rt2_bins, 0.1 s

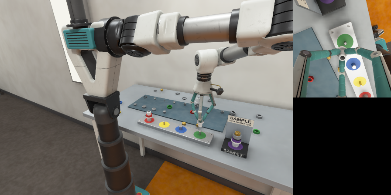R 243 -377 106, 0 0 -100, -57 82 0, 12, tips 0 -11 198, 10 6 198, -12 7 198. Base. Camera -466 -507 561, 78 47 -42, 48 -87 -8

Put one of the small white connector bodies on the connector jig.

0 128 128 125 128 128 128 255 128 128 128 128 128 128 128 128 128 128 128 128
